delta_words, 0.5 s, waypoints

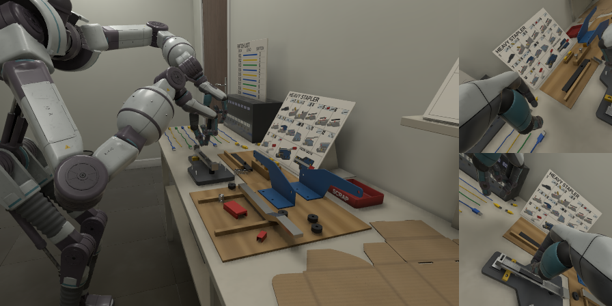R -95 280 1053, 2 100 -2, 94 -1 33, 0, tips 21 49 153, 25 64 155, 9 53 89. L -59 240 1286, 0 100 0, -99 0 12, 13, tips 21 -34 153, 23 -81 155, 9 -54 93. Camera 385, 0 30 96, 100 0 0

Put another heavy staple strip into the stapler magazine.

R left 9 down 22 away 3 tipnear 1 cw 3t501509497i502490497m500500492 L right 0 open 1t500500500i500500500m500500500
